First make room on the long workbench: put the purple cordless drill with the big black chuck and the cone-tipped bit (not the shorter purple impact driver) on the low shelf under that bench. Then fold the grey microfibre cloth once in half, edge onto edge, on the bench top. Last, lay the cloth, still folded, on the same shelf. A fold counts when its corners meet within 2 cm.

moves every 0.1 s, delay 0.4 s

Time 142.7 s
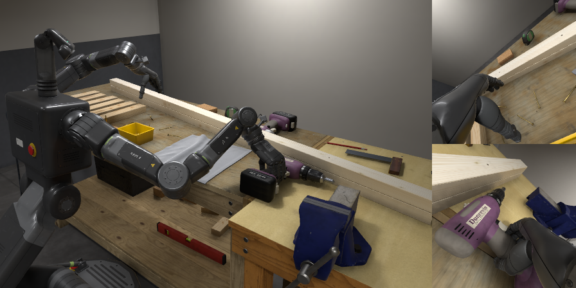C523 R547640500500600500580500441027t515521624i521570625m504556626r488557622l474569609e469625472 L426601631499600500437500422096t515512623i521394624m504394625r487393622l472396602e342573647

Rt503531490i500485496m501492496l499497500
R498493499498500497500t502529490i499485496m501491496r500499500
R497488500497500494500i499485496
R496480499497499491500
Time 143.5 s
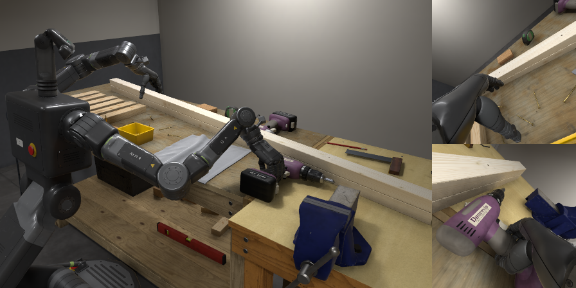C523 R547639500504600497581495441018t517528623i520567625m505554625r488556622l474570609e468625470 L427601630499600500437499422096t515512623i521394624m504394625r487393622l472396602e342573647

R490467496503491483500
R490472495503491484500
R490471495503492484500
R490473495502494486500
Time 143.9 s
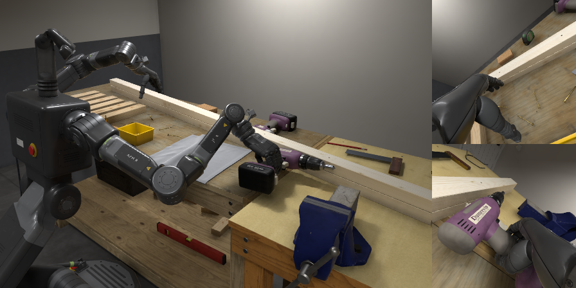C523 R545630499520598497582481446018t517529623i520568625m504554625r488556622l474569609e465625465 L426601631499600500437500422096t515512623i521394624m504394625r487393622l472396602e342573648

R492478496501495489500t499527491i501484495m501491496l499497500
R495485498501497493500e494507497
Re496503497
hold
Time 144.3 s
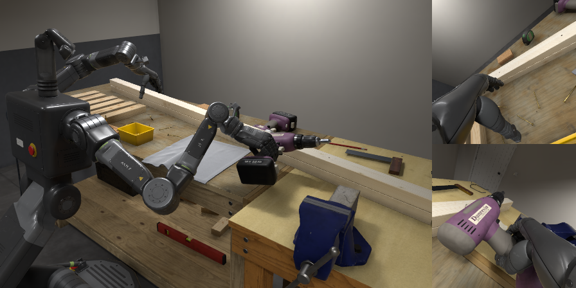C523 R542618498543590506582463457018t517528623i520567625m504553625r488556622l474568609e458635462 L427601630499600500437499422096t515512623i521394624m504394625r487393622l472396602e342573648

hold
R486495497499496497500
R475496492498491495500
R464498487497487493500e466534493
